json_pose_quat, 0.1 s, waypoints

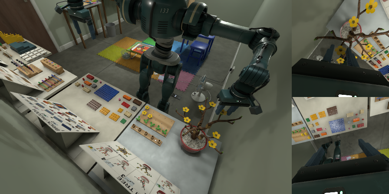R 408 -266 455, 0 0 -100, 0 -100 0, 110. L 373 528 297, 0 -1 -100, 49 -87 1, 38. Base. Camera 839 421 779, -54 -36 -76, -56 83 1
{"right": {"position": [0.408, -0.266, 0.455], "rotation": [0.000, -1.000, 0.000, 0.000], "gripper": 0.110}, "left": {"position": [0.373, 0.528, 0.297], "rotation": [0.003, 0.967, 0.255, 0.000], "gripper": 0.038}, "base": [0.000, 0.000, 0.000]}

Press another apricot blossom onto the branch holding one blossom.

{"left": {"position": [0.372, 0.528, 0.302], "rotation": [0.002, 0.967, 0.255, -0.001]}, "base": [-0.001, 0.000, 0.000]}
